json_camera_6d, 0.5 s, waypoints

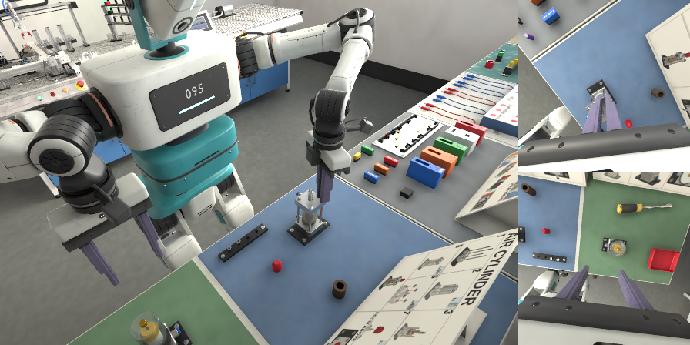R -224 163 530, 7 76 65, -76 46 -46, 71. L 168 60 760, 8 76 64, 29 60 -74, 9. Base. Camera 684, -7 -76 -65
{"right": {"position": [-0.224, 0.163, 0.530], "rotation": [0.645, 0.460, -0.610, -0.761, 0.459, -0.459], "gripper": 0.071}, "left": {"position": [0.168, 0.060, 0.760], "rotation": [0.954, -0.244, 0.175, 0.290, 0.602, -0.744], "gripper": 0.009}, "base": [0.000, 0.000, 0.000]}

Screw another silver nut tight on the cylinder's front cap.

{"right": {"position": [-0.224, 0.163, 0.530], "rotation": [0.646, 0.460, -0.609, -0.760, 0.460, -0.459], "gripper": 0.071}, "left": {"position": [0.167, 0.060, 0.761], "rotation": [0.653, 0.455, -0.606, -0.755, 0.462, -0.466], "gripper": 0.000}, "base": [0.000, 0.000, 0.000]}
